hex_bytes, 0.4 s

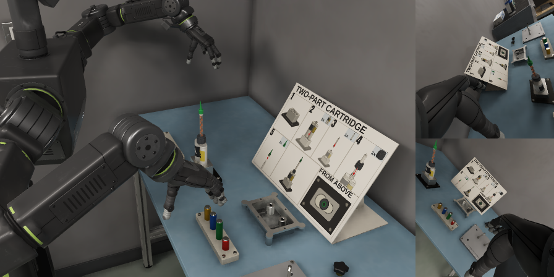R -32 489 601, 0 100 0, 85 0 53, 81, tips 13 -10 103, 18 89 104, 3 90 105, -11 90 102, -24 88 86. L -18 460 1278, 0 100 0, -91 0 42, 81, tips 12 10 103, 20 -90 104, 5 -89 105, -9 -34 55, -18 -33 50. Camera 772, 0 50 87, 100 0 0

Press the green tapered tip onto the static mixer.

done
